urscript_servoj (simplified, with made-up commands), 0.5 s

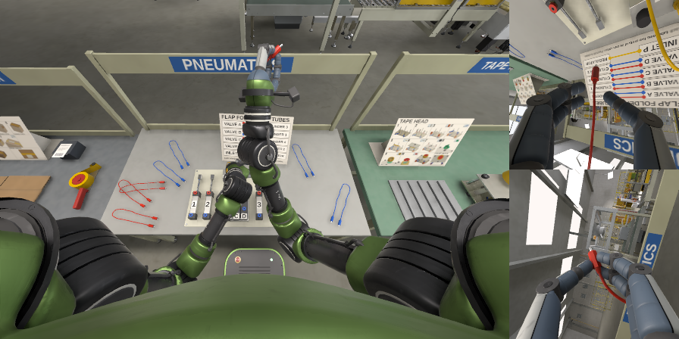R joints -40 14 135 -88 -24 -147, 538 -39 723, 95 -24 22, 14 -29 -95, 3, tips 0 -9 145, 12 12 147, -12 9 146. L joints -35 -11 127 -42 -72 -75, 496 17 283, 62 -43 -66, 58 81 1, 26, tips 0 22 145, 12 -21 146, -12 -21 146. Torso joints 798. Base. Head 0 60. Camera 100 0 937, 50 0 -87, 0 -100 0
right: servoj([-0.7033, 0.2362, 2.3647, -1.5394, -0.4228, -2.5726])
right: rq_move(249)
right: set_thumb([0.000, -0.009, 0.145])
right: set_index([0.012, 0.012, 0.147])
right: set_middle([-0.012, 0.009, 0.146])
left: servoj([-0.6101, -0.1997, 2.2206, -0.7396, -1.2574, -1.3096])
left: rq_move(202)
left: set_thumb([0.000, 0.022, 0.145])
left: set_index([0.012, -0.021, 0.146])
left: set_middle([-0.012, -0.021, 0.146])
set_torso([0.798])
set_base([0.000, 0.000, 0.0000])
set_head([0.0021, 1.0460])

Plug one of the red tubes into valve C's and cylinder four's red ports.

right: servoj([-0.7006, 0.2366, 2.3633, -1.5386, -0.4221, -2.5705])
right: rq_move(255)
right: set_thumb([0.000, 0.006, 0.137])
right: set_index([0.012, -0.003, 0.141])
right: set_middle([-0.012, -0.002, 0.141])
left: servoj([-0.5702, -0.3037, 2.0829, -0.8673, -0.8515, -1.0469])
left: rq_move(203)
left: set_thumb([0.000, 0.021, 0.145])
set_base([0.000, 0.000, -0.0002])
